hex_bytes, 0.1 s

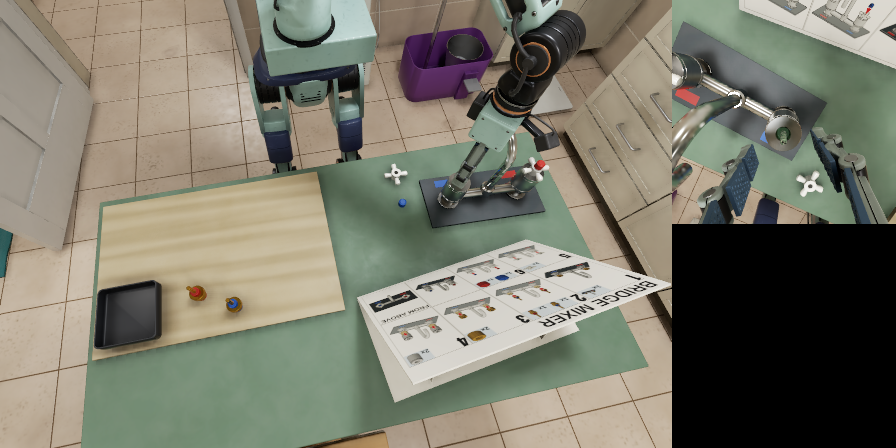R 275 601 387, 0 100 -1, -60 0 -80, 63. Base. Camera 1639, 1 92 40, 100 -1 0

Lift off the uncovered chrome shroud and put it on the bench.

8008008838008008008B6800800800
